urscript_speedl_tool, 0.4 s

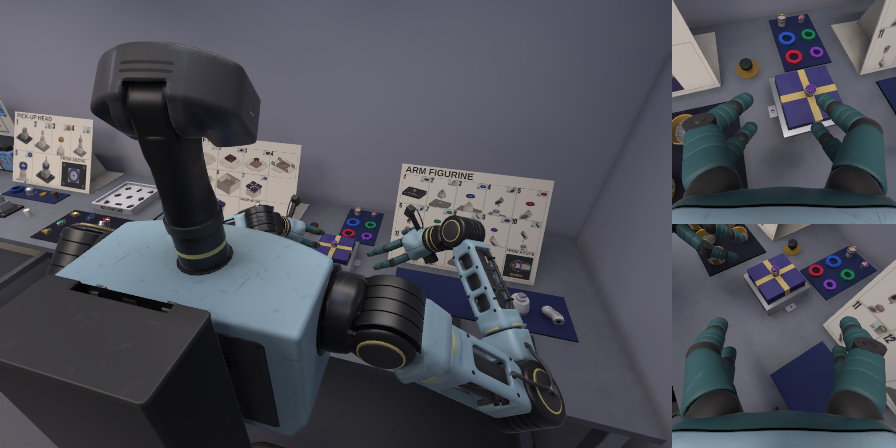R 145 566 695, -51 65 57, 74 0 67, 112, tips 19 -66 131, 19 66 131, -19 66 131, -19 -66 131. L -85 594 796, 40 64 66, 86 -1 -52, 65, tips 19 41 131, 19 -40 131, -19 -40 131, -19 40 131. Base. Camera 720, 0 57 82, 100 0 0

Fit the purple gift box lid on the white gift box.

speedl(in_tool([0.001, -0.001, 0.000, 0.00, 0.00, 0.00]), a=5) # right
rq_move(1) # right
set_thumb([0.000, 0.000, 0.000]) # right
set_index([0.000, 0.000, 0.000]) # right
set_middle([0.000, 0.000, 0.000]) # right
set_ring([0.000, 0.000, 0.000]) # right
speedl(in_tool([-0.056, -0.060, -0.100, -0.26, 0.00, 0.23]), a=5) # left
rq_move(96) # left
set_thumb([0.000, 0.000, 0.000]) # left
set_index([0.000, 0.000, 0.000]) # left
set_middle([0.000, 0.000, 0.000]) # left
set_ring([0.000, 0.000, 0.000]) # left
set_base([0.000, 0.000, 0.000])
